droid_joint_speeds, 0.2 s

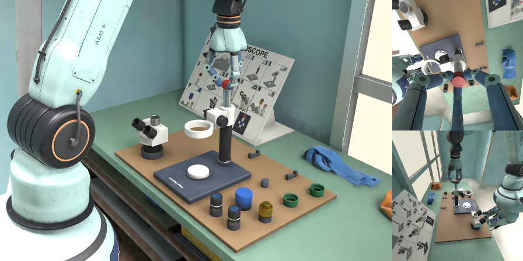R joints -36 19 92 -6 64 62, 407 282 277, 0 -1 -100, 91 -41 1, 23, tips 0 -17 145, 17 10 145, -18 10 145. Torso joints 280. Base. Camera 40 -801 701, 23 87 -44, 97 -25 1

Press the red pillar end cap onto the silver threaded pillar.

[0.01, 0.03, 0.00, 0.02, -0.02, -0.01, 0.94, 0.000, 0.000, 0.000, 0.000, 0.000, 0.000, 0.000, 0.000, 0.000, 0.000, 0.000, 0.000, 0.00]
